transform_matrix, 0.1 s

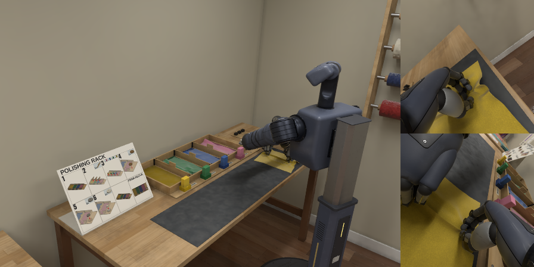R 581 -172 17, 1 1 -100, -34 94 0, 0, tips 18 38 122, 22 52 123, 6 44 123, -10 43 56, -22 42 51. L 439 -227 14, 0 -1 -100, -34 94 0, 5, tips 17 -40 121, 23 -69 124, 6 -50 123, -10 -41 63, -21 -40 57. Base. Camera -1022 1304 1009, 80 -47 -38, -50 -87 4
right matrix: -0.941 -0.339 0.007 0.581 -0.339 0.941 0.007 -0.172 -0.009 0.005 -1.000 0.017; gripper: 0.000; thumb: 0.018 0.038 0.122; index: 0.022 0.052 0.123; middle: 0.006 0.044 0.123; ring: -0.010 0.043 0.056; little: -0.022 0.042 0.051
left matrix: -0.942 -0.337 -0.003 0.439 -0.337 0.942 -0.006 -0.227 0.005 -0.005 -1.000 0.014; gripper: 0.005; thumb: 0.017 -0.040 0.121; index: 0.023 -0.069 0.124; middle: 0.006 -0.050 0.123; ring: -0.010 -0.041 0.063; little: -0.021 -0.040 0.057
base: 0.000 0.000 0.000

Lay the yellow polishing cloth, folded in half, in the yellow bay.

right matrix: -0.941 -0.339 0.005 0.581 -0.339 0.941 0.007 -0.172 -0.007 0.005 -1.000 0.015; thumb: 0.017 0.055 0.115; index: 0.021 0.046 0.121; middle: 0.004 0.035 0.118; ring: -0.010 0.044 0.056; little: -0.021 0.041 0.051
left matrix: -0.942 -0.336 -0.005 0.439 -0.336 0.942 0.002 -0.225 0.004 0.003 -1.000 0.011; gripper: 0.000; thumb: 0.018 -0.052 0.115; index: 0.023 -0.060 0.122; middle: 0.005 -0.041 0.119; ring: -0.010 -0.041 0.060; little: -0.020 -0.041 0.055
